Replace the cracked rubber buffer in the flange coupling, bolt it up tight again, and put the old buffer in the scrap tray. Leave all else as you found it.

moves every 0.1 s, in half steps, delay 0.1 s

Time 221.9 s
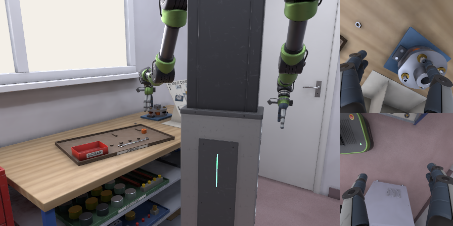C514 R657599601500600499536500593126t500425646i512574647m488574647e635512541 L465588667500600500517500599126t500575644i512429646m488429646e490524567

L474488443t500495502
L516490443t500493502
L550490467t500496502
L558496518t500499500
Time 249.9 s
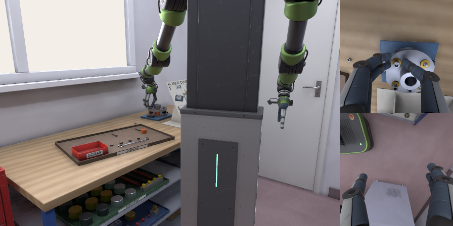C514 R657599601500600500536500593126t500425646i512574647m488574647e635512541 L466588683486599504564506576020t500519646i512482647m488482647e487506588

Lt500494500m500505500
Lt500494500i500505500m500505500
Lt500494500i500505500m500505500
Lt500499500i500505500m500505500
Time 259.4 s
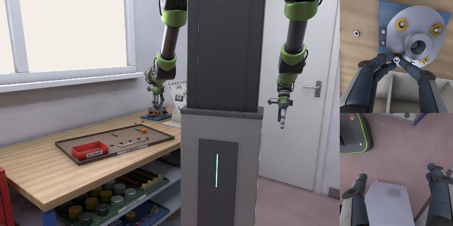C514 R657599601500600500536500593126t500425646i512574647m488574647e635512541 L482588671500600500557500582004t500512646i512488647m488494646e494521573

Li500511496
L501496496m500503499
L501494496t500494498i500509497m500498501
L501486496t500495498i500508497
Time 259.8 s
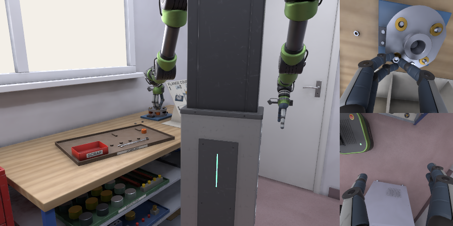C514 R657599601500600500536500593126t500425646i512574647m488574647e635512541 L482588671500600500557500582000t500511645i512488647m488499644e494521573

L500474497t500494498i500509497
L500466497t500494498i500508497
L500466497
L502474497
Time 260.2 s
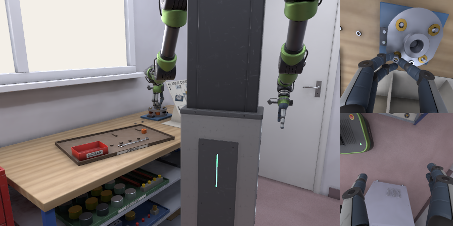C514 R657599601500600500536500593126t500425646i512574647m488574647e635512541 L481584671500600500557500582001t500511645i512488647m488497645e494521572

hold
Li500509496
hold
Lt500494498i500510496
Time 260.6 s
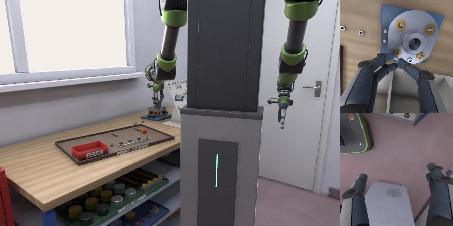C514 R657599601500600500536500593126t500425646i512574647m488574647e635512541 L482582671500600500557500582001t500510645i512488647m488497645e494521572

Lm500500499
Lt500493497
hold
Lm500501500
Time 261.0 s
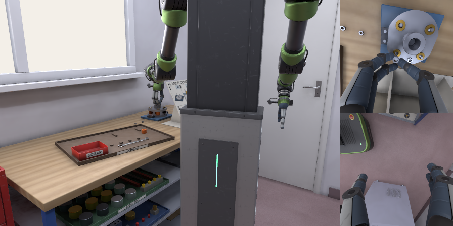C514 R657599601500600500536500593126t500425646i512574647m488574647e635512541 L482582671500600500557500582001t500510645i512488647m488497644e494521572

Li500511496
hold
hold
L497498483t500493497i500512495
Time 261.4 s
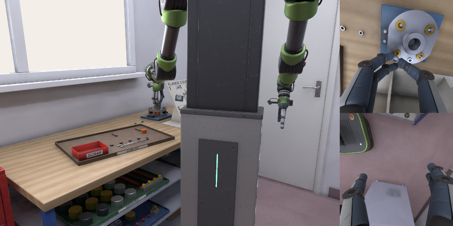C514 R657599601500600500536500593126t500425646i512574647m488574647e635512541 L482582671500600500557500582000t500510645i512487647m488498644e494521572

L491498467m500501500
L485502438
L479506415
L474512394t500492497
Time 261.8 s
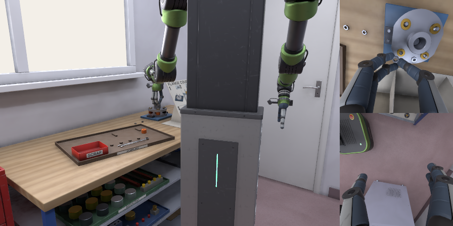C514 R657599601500600500536500593126t500425646i512574647m488574647e635512541 L480583665500600500557500582000t500510645i512487647m488498644e494526565

L471518385i500513495m500501499
L471524385
L472530390
L478544409
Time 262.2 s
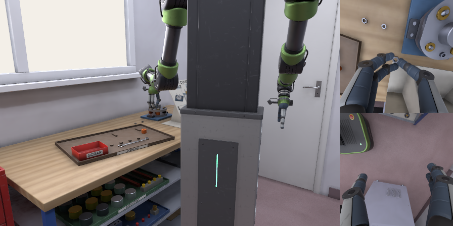C514 R657599601500600500536500593126t500425646i512574647m488574647e635512541 L474587644500600501557499582000t500510645i512487647m488499643e496534549

L482560431
L491574460
L495578479
L499566492
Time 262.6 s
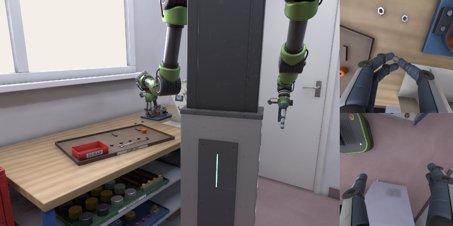C514 R657599601500600500536500593126t500425646i512574647m488574647e635512542 L472598636500600500557500582000t500510645i512487647m488499643e498536542

L501550496
L501530498
L501516498t500495498i500510496
L501506498t500498499i500504499
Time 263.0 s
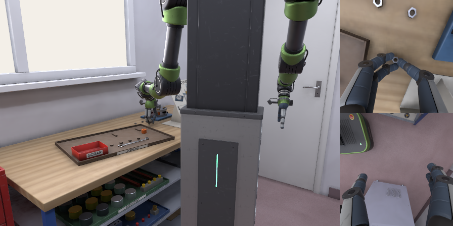C514 R657599601500600500536500593126t500425646i512574647m488574647e635512542 L472605636500600500557500582000t500510645i512487647m488499643e497536543

Lt500501500i500499500m500499500
Lt500502500i500498500m500497500
Lt500503500i500496500m500496500
Lt500503499i500495500m500495500
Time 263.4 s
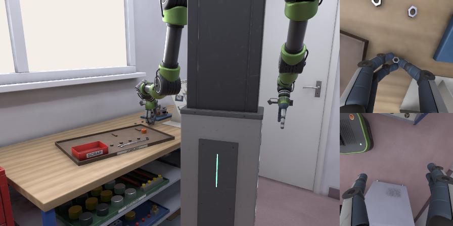C514 R657599601500600500536500593126t500425646i512574647m488574647e635512542 L472605636500600500557500582003t500513645i512487647m488497643e497536543

Lt500508500i500491500m500488502
Lt500508500i500491500m500488503
Lt500505501i500491501m500490503
Lm500494502
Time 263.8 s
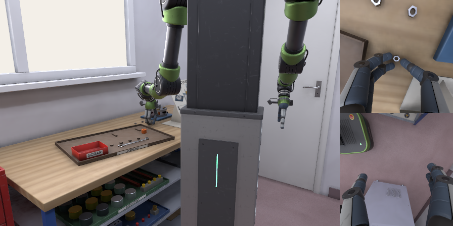C514 R657599601500600500536500593126t500425646i512574647m488574647e635512542 L472606636500600500557500582019t500520645i512480646m488486645e497536543

Lt500501501
L500498497i500498500m500498500
hold
L500492497i500501500
L501484498t500501500i500504500
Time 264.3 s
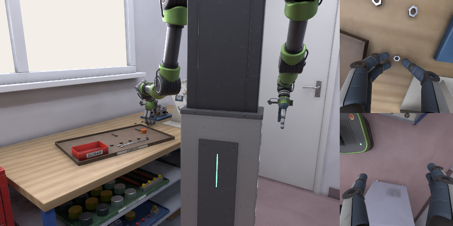C514 R657599601500600500536500593126t500425646i512574647m488574647e635512542 L472605635500600500557500582024t500520646i512476647m488482646e497536543

L501464498
L501442498t500499500i500503500
L499416502500502500500t500499500i500502500
L497402508500506500500
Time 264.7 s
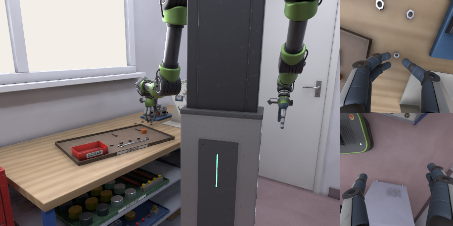C514 R657599601500600500536500593126t500425646i512574647m488574647e635512542 L472597636500600501557500582022t500520646i512480647m488481646e498536542

L492402519500514500500
L487414530498520499500
L484436533498520499500
L488458528498518499500
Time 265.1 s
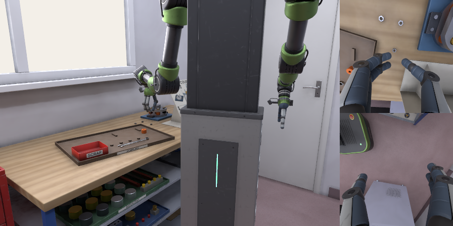C514 R657599601500600500536500593126t500425646i512574647m488574647e635512542 L470582640500600500564500577022t500520646i512481647m488481646e495534548

L493478517
hold
hold
hold
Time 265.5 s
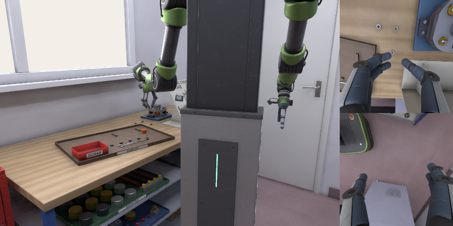C514 R657599601500600500536500593126t500425646i512574647m488574647e635512541 L469580643500600500568500573022t500520646i512481647m488481646e493533551

hold
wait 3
Lm500499500
Lt500508502i500492502m500492502
Lt500526505i500474505m500474505
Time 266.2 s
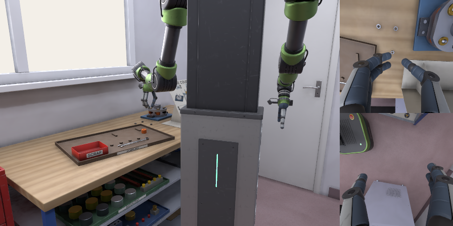C514 R657599601500600500536500593126t500425646i512574647m488574647e635512541 L469580643500600500568500574025t500522646i512480647m488480647e493533551

Lt500543503i500459503m500459503
Lt500543498i500458499m500458499
Lt500531495i500468495m500469495
Lm500482495
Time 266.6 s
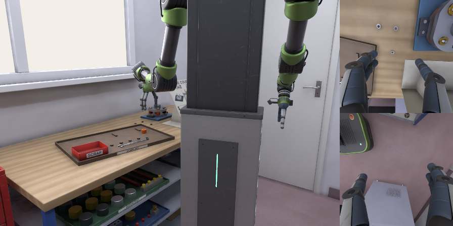C514 R657599601500600500536500593126t500425646i512574647m488574647e635512541 L469580642500600500568500574109t500565649i512438650m488438650e493533551

Lm500492497
Lt500502499
Lt500497499i500503499m500504500
L505498503t500488499i500511499m500512500
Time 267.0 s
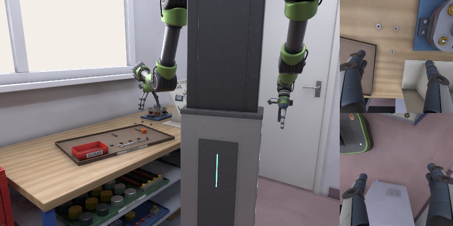C514 R657599601500600500536500593126t500425646i512574647m488574647e635512541 L469580642500600500568500574126t500575646i512427647m488427646e493533551

L509498511t500489500i500511500m500512500
L517500524t500489500i500511500m500511500
L524500536t500489500i500512500m500511500
L530500548t500489500i500512500m500512500
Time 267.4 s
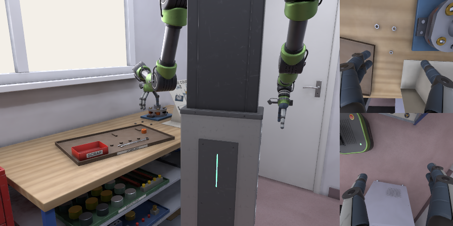C514 R657599601500600500536500593126t500425646i512574647m488574647e635512541 L471580645500600500568500574103t500561646i512440647m488441647e493532554

L532500552t500489500i500511500m500511500
L534500553t500489499i500512497m500511497
L532498552502500501500t500489495i500512493m500512492
L533498555t500488489i500513487m500513486
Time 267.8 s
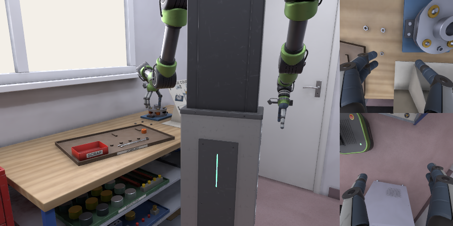C514 R657599601500600500536500593126t500425646i512574647m488574647e635512541 L476581654500600499568500574074t500547645i512456645m488456645e493528561

L532500552t500487485i500512487m500512487
L533500555t500489489i500511491m500510492
L532500552t500489494i500510496m500510497
L534500553t500490498i500509499m500510499
